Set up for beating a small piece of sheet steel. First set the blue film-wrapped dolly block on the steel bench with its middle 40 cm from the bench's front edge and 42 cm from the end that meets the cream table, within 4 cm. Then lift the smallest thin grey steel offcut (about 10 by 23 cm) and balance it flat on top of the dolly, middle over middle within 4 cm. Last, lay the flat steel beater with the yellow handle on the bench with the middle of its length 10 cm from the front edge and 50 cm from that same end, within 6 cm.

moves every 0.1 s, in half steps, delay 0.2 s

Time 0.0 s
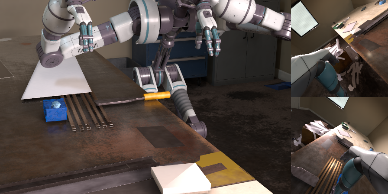C518 R435608755500600500535500406119t521486652i530630654m506630655e379636840 L564613762499600500465500594119t521514652i530370654m506370654e661598808

hold
R498502499500502500500
R496504495500506500500
R492508493500512500500
R489510491500518500500
R486512488500522500500
R483514486500524500500
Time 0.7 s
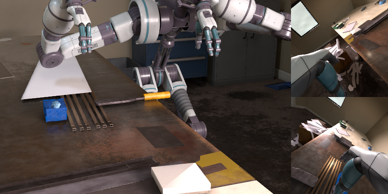C518 R433609754500600500527500404119t521486652i530630654m506630655e379636841 L564613762499600500465500594119t521514652i530370654m506370654e661598808

R484518484500526500500
R485518482499528502500
R485518482499528502500
R484516484499526502500
R483516486500526500500
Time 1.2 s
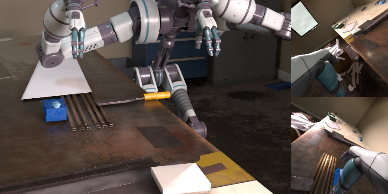C518 R429614749500600500502500400119t521486652i530630654m506630655e379636842 L564613762499600500465500594119t521514652i530370654m506370654e661598808

R483518486500528500500
R484520484499528502500
R484518484499526502500
R482516483499526502500
R482516483500526500500
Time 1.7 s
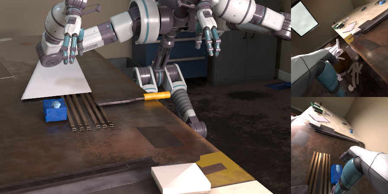C518 R425619745500600500477500403119t521486652i530630654m506630655e378636843 L564613762499600500465500594119t521514652i530370654m506370654e661598808

R484516484500526500500
R483514486499528502500
R483516486499528502500
R484516484499526502500
R484516484500526500500
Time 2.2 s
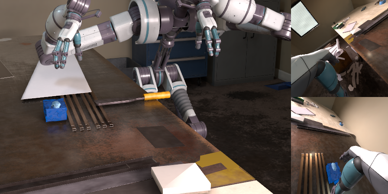C518 R420623741500600500453500412119t521486652i530630654m506630655e378633842 L564613762499600500465500594119t521514652i530370654m506370654e661598808

R483516486500528500500e496482495
R483516486499528502500e496480495
R483518486499526502500e498480492
R483518486500526500500
R482516483500528500500
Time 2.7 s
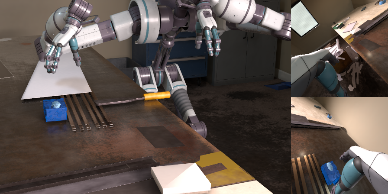C518 R416627737500600500433500426119t521486652i530630654m506630655e377629840 L564613762499600500465500594119t521514652i530370654m506370654e661598808

R482516483500528500500
R484518484501526503500
R484520484501526503500
R484524484500526500500
R482534483500526500500
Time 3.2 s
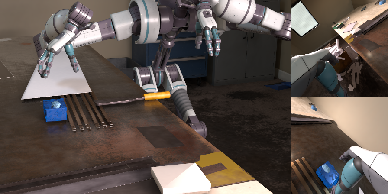C518 R411632732500600500416500445119t521486652i530630654m506630655e377623836 L564613762499600500465500594119t521514652i530370654m506370654e661598808

R483546481499526502500
R485552482499524502500
R488552484500522500500
R491544488500518500500
R493534492500512500500
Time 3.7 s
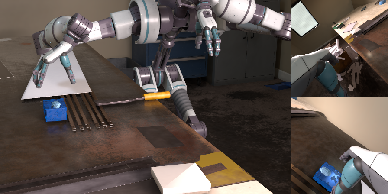C518 R407644727500600500406500466119t521486652i530630654m506630655e377620833 L564613762499600500465500594119t521514652i530370654m506370654e661598808

R496520495500506500500
hold
hold
R500500500
R500506500t500503501i500497501m500496500
R501512498t500504501m500498500
